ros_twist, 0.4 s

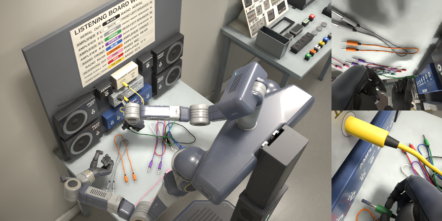R 577 82 91, 33 39 -86, -2 -91 -42, 2, tips 18 34 107, 18 56 109, 6 45 62, -10 43 56, -22 42 51. L 503 270 171, 43 -86 27, 25 40 88, 12, tips 17 -28 106, 17 -67 108, 6 -43 74, -10 -40 66, -21 -40 59. Base. Camera -272 718 1571, 42 -45 -79, -71 -70 2

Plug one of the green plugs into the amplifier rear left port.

right_twist: {linear: {x: 0.001, y: -0.003, z: -0.001}, angular: {x: 0.00, y: 0.00, z: 0.00}}
right_gripper: {position: 0.000}
right_thumb: {thumb_x: 0.000, thumb_y: 0.000, thumb_z: 0.000}
right_index: {index_x: 0.000, index_y: 0.000, index_z: 0.000}
right_middle: {middle_x: 0.000, middle_y: 0.000, middle_z: 0.000}
right_ring: {ring_x: 0.000, ring_y: 0.000, ring_z: 0.000}
right_little: {little_x: 0.000, little_y: 0.000, little_z: 0.000}
left_twist: {linear: {x: 0.000, y: 0.000, z: 0.000}, angular: {x: 0.00, y: 0.00, z: 0.00}}
left_gripper: {position: 0.012}
left_thumb: {thumb_x: 0.000, thumb_y: 0.000, thumb_z: 0.000}
left_index: {index_x: 0.000, index_y: 0.000, index_z: 0.000}
left_middle: {middle_x: 0.000, middle_y: 0.000, middle_z: 0.000}
left_ring: {ring_x: 0.000, ring_y: 0.000, ring_z: 0.000}
left_little: {little_x: 0.000, little_y: 0.000, little_z: 0.000}
cmd_vel: {linear: {x: 0.000, y: 0.000}, angular: {z: 0.000}}
